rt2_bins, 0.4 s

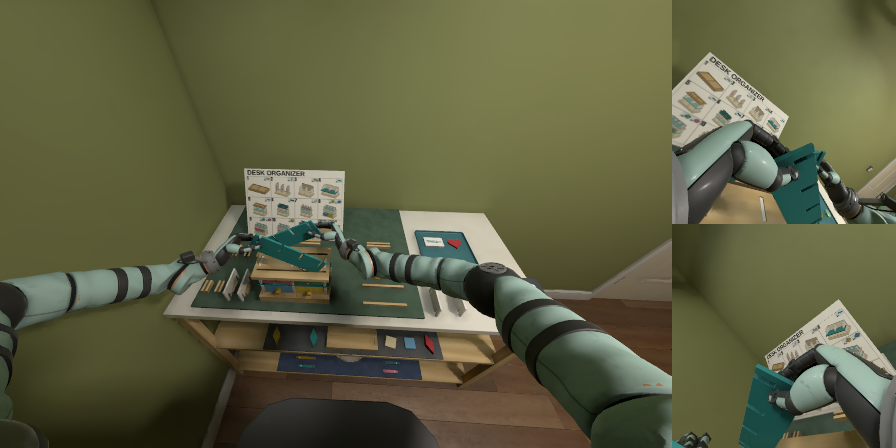R 561 98 1066, 4 100 0, 100 -4 6, 1, tips 13 32 104, 19 45 105, 3 45 105. L 491 234 1077, 3 -100 1, -100 -3 0, 1, tips 12 -32 104, 17 -45 105, 3 -45 105. Base. Camera 82 5 1544, 73 3 -68, 4 -100 0

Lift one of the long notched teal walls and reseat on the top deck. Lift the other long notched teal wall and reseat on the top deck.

0 128 126 124 128 128 128 255 128 128 128 128 128 128 128 128 128 128 132 123 128 128 128 255 128 128 128 128 128 128 128 128 128 128 128 128
